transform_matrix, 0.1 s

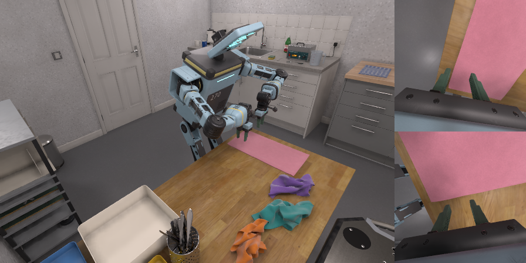R 320 -41 852, 0 0 -100, 100 0 0, 45. L 323 180 852, 0 0 -100, 9 -100 0, 45. Base. Camera 941 -1040 1651, -60 58 -54, 71 70 -4
right matrix: 0.002 1.000 0.000 0.320 1.000 -0.002 0.002 -0.041 0.002 0.000 -1.000 0.852; gripper: 0.045
left matrix: 0.996 0.088 0.004 0.323 0.088 -0.996 0.004 0.180 0.004 -0.003 -1.000 0.852; gripper: 0.045
base: 0.000 0.000 0.000

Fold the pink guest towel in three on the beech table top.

right matrix: 0.002 1.000 0.000 0.329 1.000 -0.002 0.002 -0.041 0.002 0.000 -1.000 0.851
left matrix: 1.000 -0.017 0.000 0.331 -0.017 -1.000 0.005 0.181 0.000 -0.005 -1.000 0.851
